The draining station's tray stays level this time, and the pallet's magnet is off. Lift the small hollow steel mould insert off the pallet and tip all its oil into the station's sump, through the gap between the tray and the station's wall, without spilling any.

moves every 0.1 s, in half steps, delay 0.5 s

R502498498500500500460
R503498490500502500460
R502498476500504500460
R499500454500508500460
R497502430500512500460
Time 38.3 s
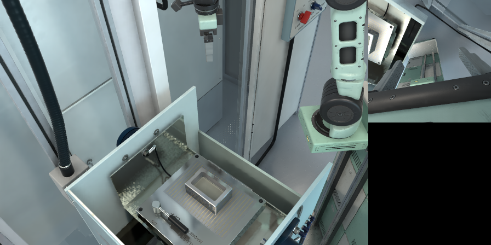C548 R507663470500600500496500600110e589605448

R496504410500516500460
R497506396500520500460
R496512387500522500480
R496518387500522500500
R495524389500522500500
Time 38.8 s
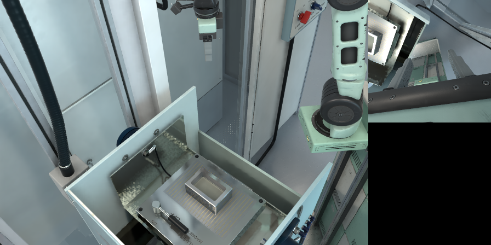C548 R506664462500600500502500600070e590605446

R495528391500524502500
R495534393500524502500
R497540396498526500500
R497548400498526500500
R496556404500526500500
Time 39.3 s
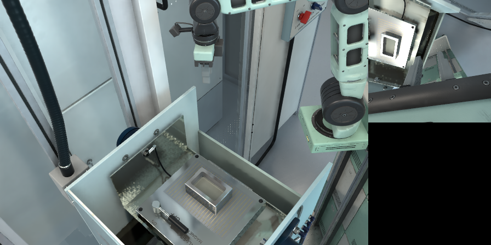C548 R505668435500600500520500598030e589605442

R496564408500526500500
R496570414500528502500
R497574422498528502500
R499578428498526502500
R498574440500522500500
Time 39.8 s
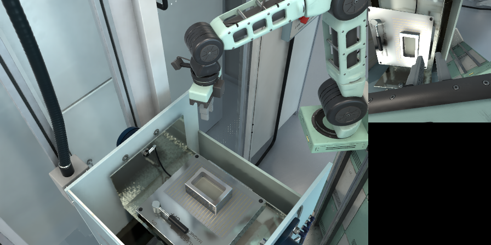C548 R503679409500600500542499591023e582607437

R499566452500520500500
R500550468500516500500
R501536480498510502500
R501520488
R502508496500502500500
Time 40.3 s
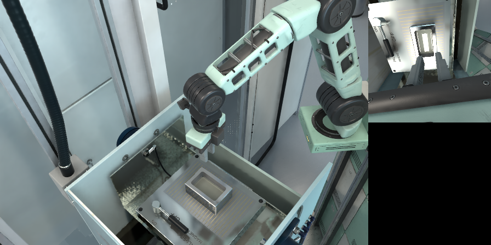C548 R502698389500600500562500579023e571611431

hold
hold
hold
hold
hold
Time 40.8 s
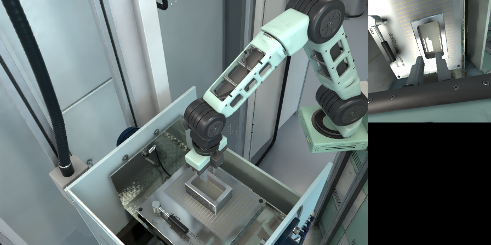C548 R502707384500600500568500573023e566614427

R504496498
hold
hold
R502498500
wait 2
R502504502
R502514504
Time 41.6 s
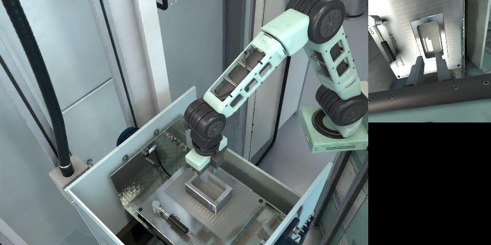C548 R502707384500600500568500573023e567614427

R501530508
R501544510
R501552508
R502554506
R502552504
R502550502
R504544502
R502538500
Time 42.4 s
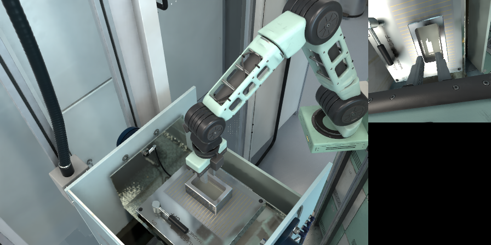C548 R502714386500600500568500573023e564615427

R502530500
R502520498500500500515
R502510498
hold
R502498500
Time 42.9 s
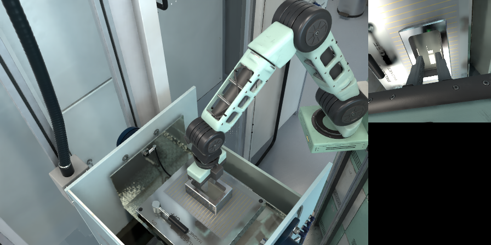C548 R502727387500600500568500573023e558618425

hold
hold
R502494500500500502515
R502488500e503496510
R504478502
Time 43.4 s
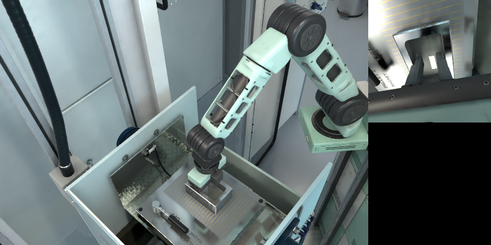C548 R502731387501600500568499573035e557620424

R505464508
R510446525500494502500
R513438541498488502500
R520446561500476500500
R523460572500466500500
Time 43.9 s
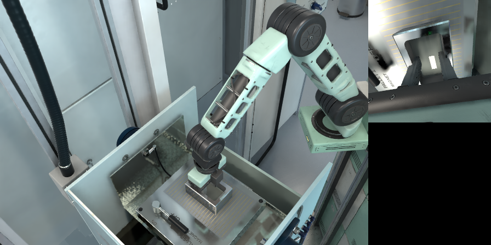C548 R502731387501600500568499573035e557620426

R525472574500460500500
R525478574500460502500
R525482576500460502500
R527484578502462500500
R527486578502466500500
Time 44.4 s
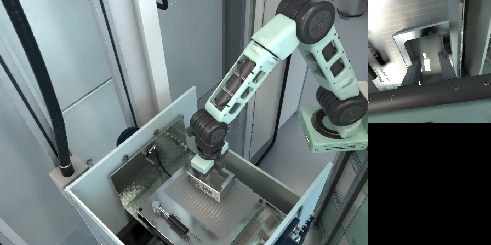C548 R505723397500600500558500581035e566613433

R525488574500474500500
R524488564500482500500
R519486551500488500500
R514484535
R509484523
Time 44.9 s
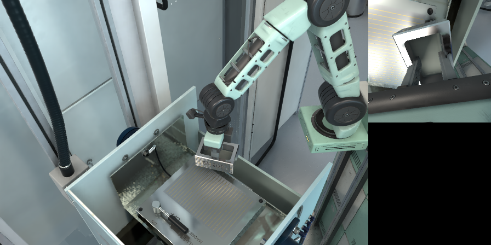C548 R511721416500600500526500597035e575609441

R505484508
R504486502
hold
hold
hold
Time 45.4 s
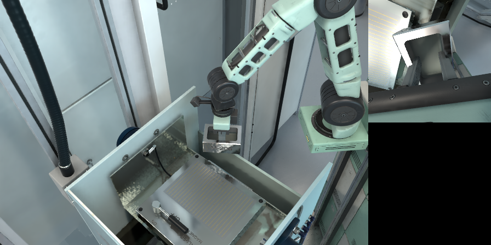C548 R515722430500600500513500599035e579608444

hold
hold
hold
hold
hold
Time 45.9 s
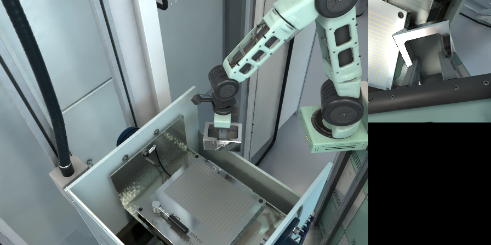C548 R516722431500600500514500599035e579608444

hold
hold
R500484500504500504500
R500484500507500509500
R498484502515500515500
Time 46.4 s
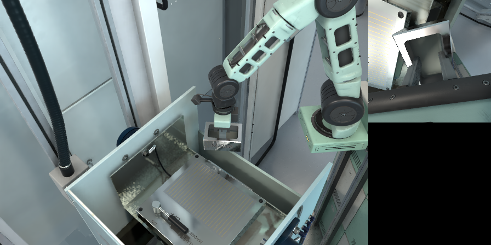C548 R516722431500600500514500599035e579608444

R498484504519500519500
R496482506524500526500
R496480506526500528500
R496480502526498528500
R498480502524500528500
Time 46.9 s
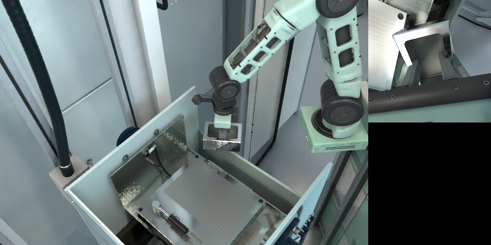C548 R515722431496600503514497599035e581607443

R498480502522500526500
R498480502522500524500
R498480502522500524500
R500482502522500524500
R500482504524500526500
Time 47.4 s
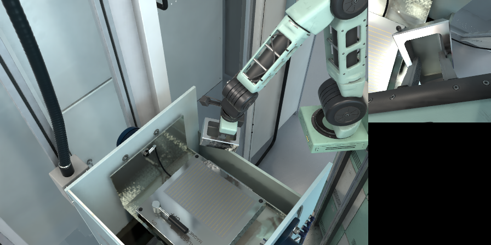C548 R513722433474594524516479596035e586606438

R500480502524500526500
R500478502524500526500
R500480502524500524500
R500480502524500524500
R500482502524500526500
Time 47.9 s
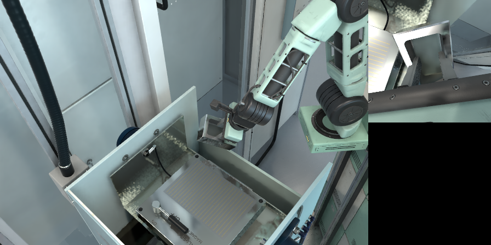C548 R512720434456580541522466591035e584606434

R502480500524500526500
R502480500524500526500
R502480502526500528500
R500480502528500530500
R500480500530500530500
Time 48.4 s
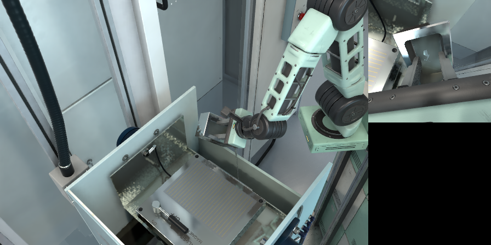C548 R511718435442560555531454583035e577609429

R502478500530500532500
R504476502532500532500e439552450
R504476502530500532500e443556450
R502478500528500530500
R502480500524500526500
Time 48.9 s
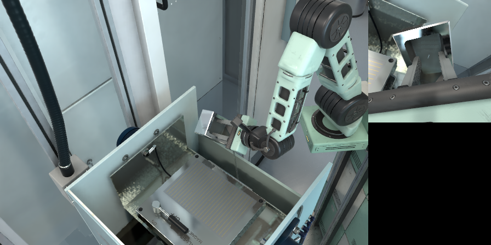C548 R510716436431534564542446574035e565616419

R504482500521500519500
R504484500515502515500
R502486500511502511500
R502486500509500509500e501512480
R502486502507500509500e508508476
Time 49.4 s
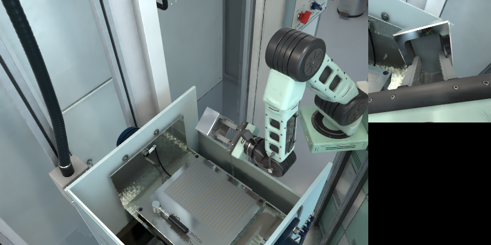C548 R510714436426502568555443561035e552629406

R502486498507500509500e508508476
Re505508478
R504486500508500507500
R504486500507500509500e508508476
Re508510476
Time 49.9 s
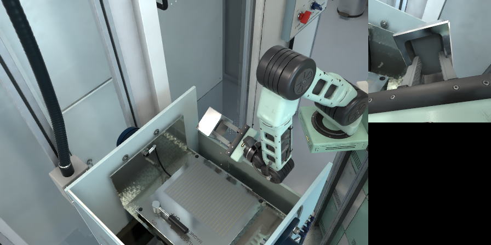C548 R510713436427491568559443556035e550634401

R502488500507500509500
hold
R502488500508500507500
R502486498506500506500
R502486498507500509500e503510486
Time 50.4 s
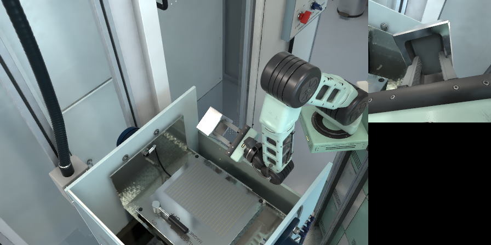C548 R510713436427487567561443555035e552635396

Re507512478
R502488500507500509500
Re505510478
R502488500508500507500
R502486500507500509500
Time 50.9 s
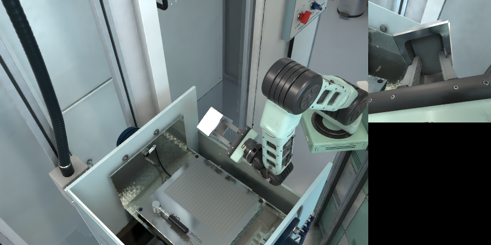C548 R510713436428484567562443554035e552637395

Re503512486
R502488500506500506500
R502486498508500507500e509510479
R502486500507500509500e510514477
R502488500507500509500
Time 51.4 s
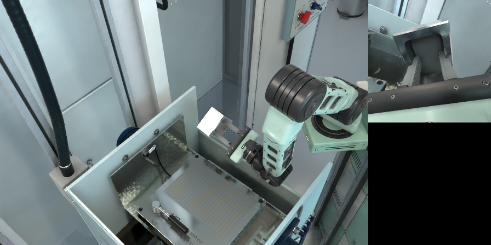C548 R510712436428480567564444552035e553639390

R502488500
R502486500508500507500
R502486500507500509500
Re501512486
R502488500506500506500
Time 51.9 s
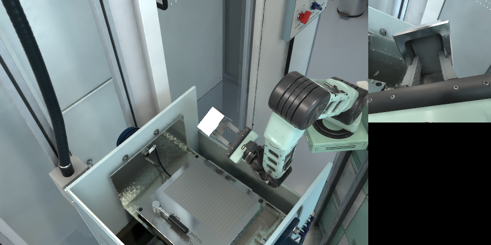C548 R510712436429477566566444551035e555641386

R502486500508500507500e509512479
R502486500507500509500e512514477
Re507510484
hold
hold
